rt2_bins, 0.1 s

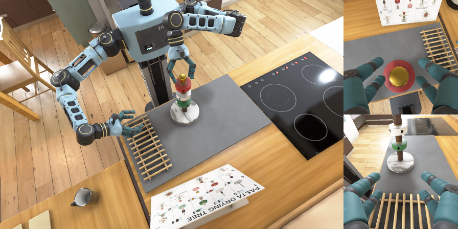R 458 -281 219, -9 86 -50, 100 8 -4, 68, tips 19 -42 131, 19 42 131, -19 42 131, -19 -42 131. L 431 -12 345, 54 -14 -83, -23 -97 2, 58, tips 19 37 131, 19 -37 131, -19 -36 131, -19 37 131. Base. Camera 886 -229 939, -46 14 -88, 44 89 -9

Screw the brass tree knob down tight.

0 128 128 128 128 128 128 98 128 128 128 128 128 128 128 128 128 128 128 128 127 129 128 127 135 163 122 128 128 128 128 128 128 128 128 128 128 128 128 128 128 128
